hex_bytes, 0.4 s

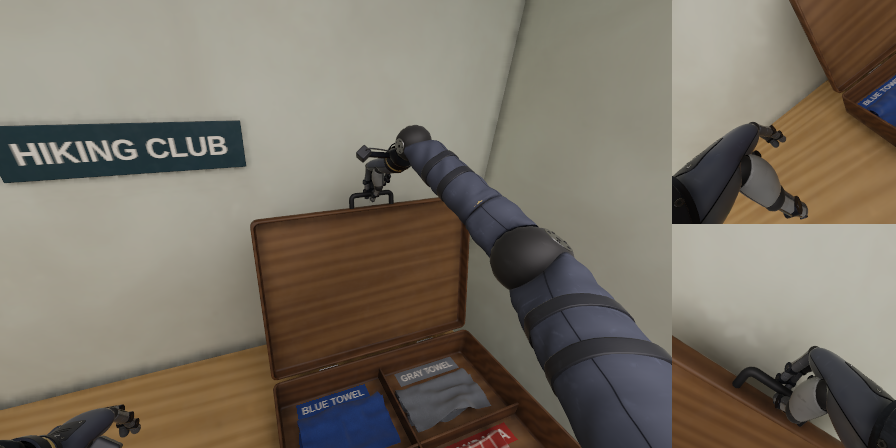R 99 250 727, -8 97 24, -30 -26 92, 0, tips 15 36 123, 26 51 125, 6 51 124, -10 40 64, -21 39 58. L -341 514 226, 5 100 1, 24 0 -97, 90, tips 15 6 124, 24 -99 125, 6 -99 125, -10 -40 66, -21 -39 60. Base. Head -18 25. Camera 837, 0 42 91, 100 0 0

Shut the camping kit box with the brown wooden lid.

8017F780E800800800FFF80482D7EE7F17E77EF7FD7EC7F38017FF7DD80180D7E9800800800800800800103800800800800800800800800800800800800800800800800800800800800
